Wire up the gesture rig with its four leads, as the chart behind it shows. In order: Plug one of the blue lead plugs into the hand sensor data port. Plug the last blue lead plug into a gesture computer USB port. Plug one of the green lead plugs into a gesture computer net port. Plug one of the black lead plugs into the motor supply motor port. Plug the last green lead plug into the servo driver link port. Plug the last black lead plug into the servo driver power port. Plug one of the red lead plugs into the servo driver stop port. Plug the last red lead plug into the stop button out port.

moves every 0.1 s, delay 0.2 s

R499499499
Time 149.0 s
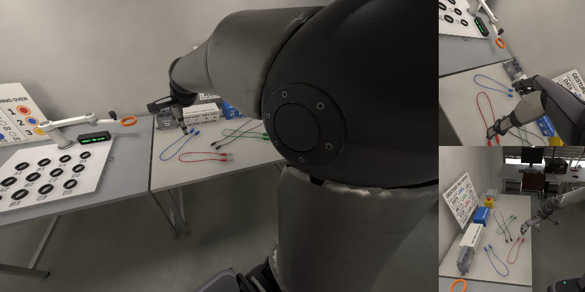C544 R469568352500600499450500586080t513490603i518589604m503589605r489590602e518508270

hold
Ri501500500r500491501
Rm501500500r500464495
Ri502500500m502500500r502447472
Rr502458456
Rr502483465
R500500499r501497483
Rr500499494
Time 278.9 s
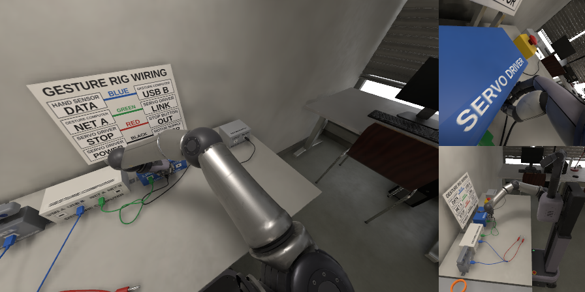C544 R445626343499600502583500555008t512531603i519552605m505551604r492536547e492555309

R496499503t502519492i500491497m500490496
R495498504t502521491i500490497m500489496
R494499505m499489495
R494500506t503521490i499490496m499488494
R493501506
R493501506t505521490
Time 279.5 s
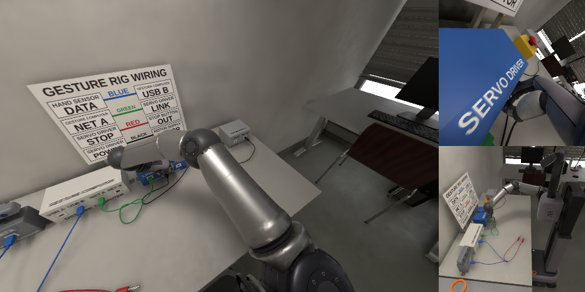C544 R444626344499600502584500555008t511531603i520552605m505551605r492536547e491556309

R493500505
R494499506
hold
R495500506i498488496m501489495
R497500504
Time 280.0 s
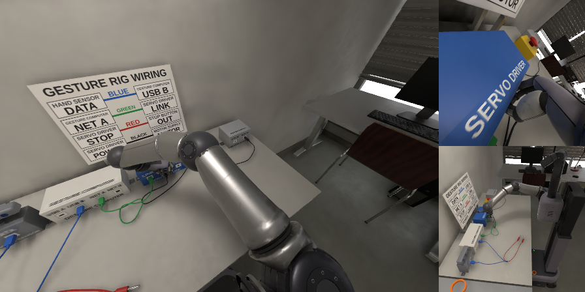C544 R443626345499600502584500555008t511532603i520553605m504552604r492536547e490558309

R500499501
R501500498
R502500496
R502500496
hold
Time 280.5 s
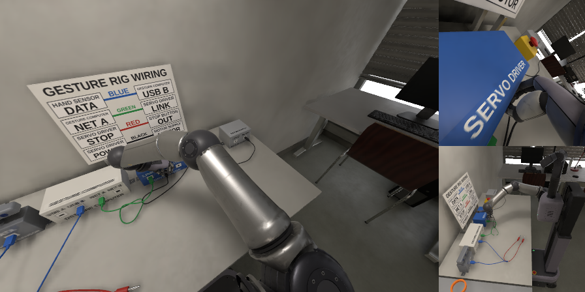C544 R444626345499600502584500555008t511531603i519552605m506552604r492536547e491557309

hold
hold
R499499499t503525487i498487495m498487494
R498499500t503524488
Rt501508497i500496499m500496498
Rt501499500i501501500m502501500
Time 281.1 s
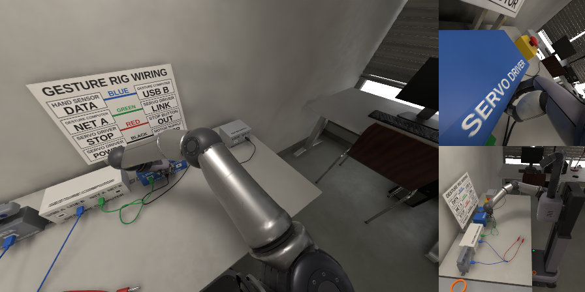C544 R445626344498600502583500555008t512531603i519552605m505551605r492536547e492556309

Rt501498500i500502500m502502500
Rt500497500i500503500m501503500
Rt500496500i500504500m500504500
Rt501491501i500508500m500507500r500499504
Rt501492501i500508500m499505500
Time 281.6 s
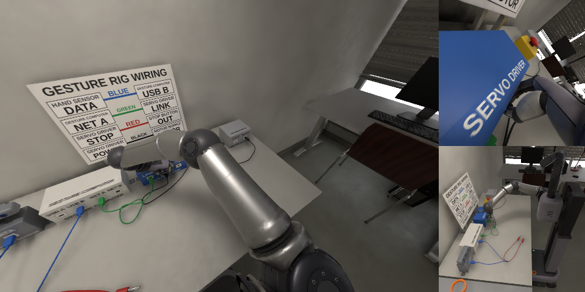C544 R444626344498600502583500555014t512528603i519555605m506555605r492536547e492556309

Rt501494501i501507500r500499505
Rr500499504
Rt500498500r500499504
R501496499
R501492498
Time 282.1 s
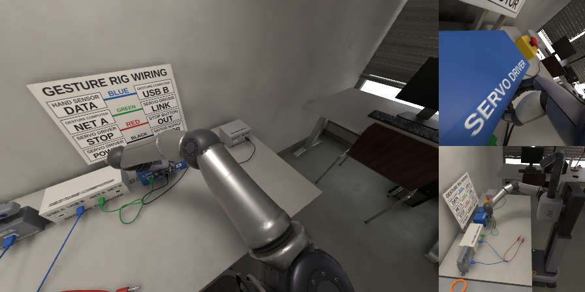C544 R444626344498600502583500555030t513519604i520564605m505560605r492534553e492556309

R502486497i501500500
R503482494i500499500
R510476483500501500500i500497500
R517473470501502501500i499496500
R523475461502504501500
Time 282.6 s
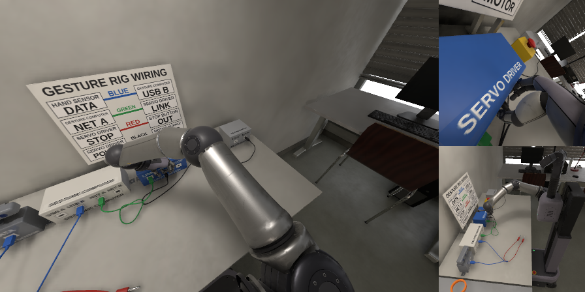C544 R445622343498600502583500555031t513519604i520564605m505560605r492534555e494552308

R524480459502504501500i500498500
R517488470
R509494483
R503498494500501500500
hold
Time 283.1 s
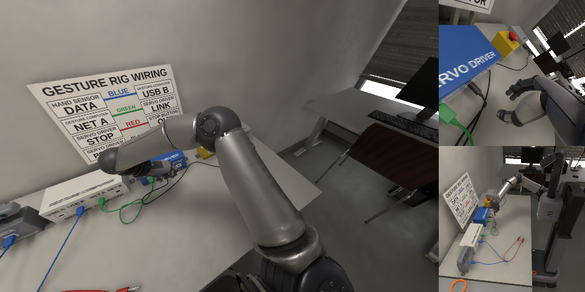C544 R452614330497600505585500552029t513519604i520560605m505560605r492534555e501542308

hold
hold
B499504503
B495515511
B490530523
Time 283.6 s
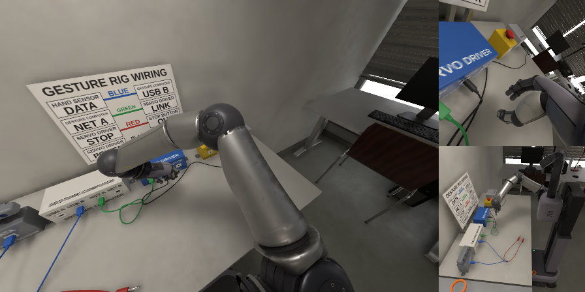C544 R453614329497600505586500551029t513519604i520560605m505560605r492534555e502541308

B485543533
B482550538
B481551539
B484546535
B488535527
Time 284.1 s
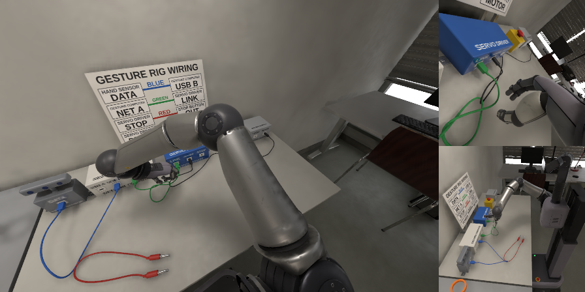C544 R453614329497600505586500551029t513519604i520560605m505560605r492534555e505541310

B493520516
hold
hold
R502500501
hold
